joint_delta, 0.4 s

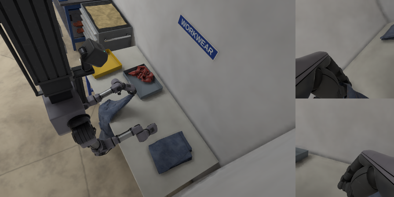R joints 7 -1 94 26 -44 0, 582 -179 986, 31 44 -84, 95 -7 31, 0, tips 11 48 121, 20 43 122, 5 52 126, -11 51 122, -29 52 109. L joints 10 -7 97 17 -54 -28, 585 165 1007, 32 -12 -94, -87 36 -34, 0, tips 11 -42 123, 21 -49 125, 5 -51 127, -11 -47 122, -28 -48 109. Torso joints 628. Base. Camera 8 -677 2415, 39 43 -81, 86 -49 16

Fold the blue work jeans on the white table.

R505500495500501500500t507524486i499490494m500489494r500500500l500500500 L505501496500501500500t509467482i498521489m500513493r499499500l500499501 B517500500
